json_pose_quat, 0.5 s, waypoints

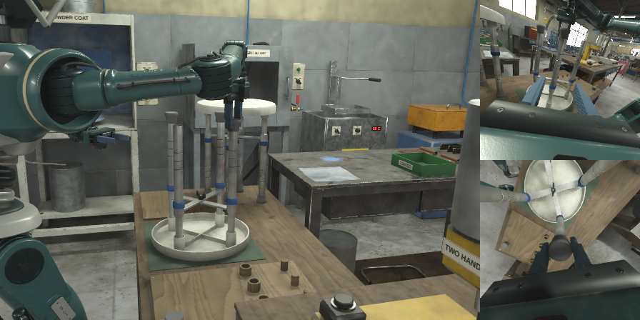R 521 -316 395, 0 0 -100, 99 12 0, 40. L 459 143 292, 12 -99 0, -99 -12 0, 56. Base. Camera -476 -1082 607, 78 58 -25, 60 -80 2
{"right": {"position": [0.521, -0.316, 0.395], "rotation": [0.002, -0.664, -0.748, 0.000], "gripper": 0.040}, "left": {"position": [0.459, 0.143, 0.292], "rotation": [0.468, 0.529, -0.470, 0.530], "gripper": 0.056}, "base": [0.000, 0.000, 0.000]}

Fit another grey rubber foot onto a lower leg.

{"right": {"position": [0.521, -0.315, 0.401], "rotation": [0.000, -0.664, -0.748, 0.000], "gripper": 0.001}, "left": {"position": [0.458, 0.143, 0.292], "rotation": [0.468, 0.528, -0.470, 0.530]}}
